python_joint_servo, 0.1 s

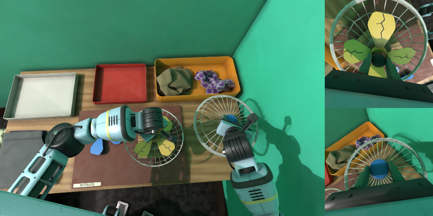R joints 97 44 -61 94 -133 76 46, 680 -288 1048, 70 -3 -72, -5 -100 0, 50. L joints 100 5 -72 73 -107 102 -53, 539 -7 952, 0 0 -100, -89 46 0, 37. Torso joints 436. Base. Camera 375 -83 1729, 35 10 -93, 34 -94 3
right.servo_j([1.686, 0.777, -1.067, 1.636, -2.322, 1.329, 0.811])
right.gripper.move(0.050)
left.servo_j([1.751, 0.091, -1.253, 1.281, -1.874, 1.779, -0.931])
left.gripper.move(0.037)
torso.move(0.436)
base.move(0.000, 0.000, 0.000)

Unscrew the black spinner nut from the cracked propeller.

right.servo_j([1.688, 0.777, -1.066, 1.638, -2.323, 1.331, 0.812])
right.gripper.move(0.039)
left.servo_j([1.725, 0.075, -1.203, 1.272, -1.920, 1.823, -0.475])
left.gripper.move(0.025)
